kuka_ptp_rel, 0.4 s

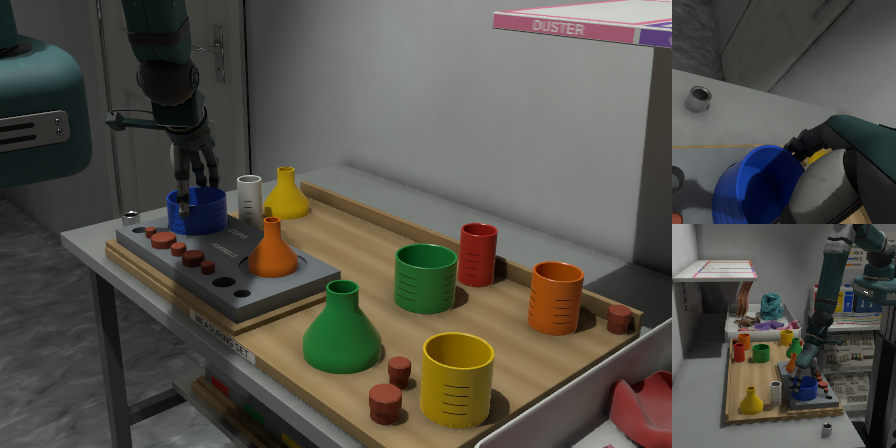R joints -41 61 103 -21 -2, 474 374 95, 1 -2 -100, 74 67 -1, 96, tips 15 -12 123, 21 105 124, 4 107 126. Torso joints 842. Base. Camera -62 -587 477, 61 71 -37, 76 -65 1

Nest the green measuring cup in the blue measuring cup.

PTP_REL {A1 0.03, A2 -1.64, A3 0.81, A4 0.83, A5 -0.03}
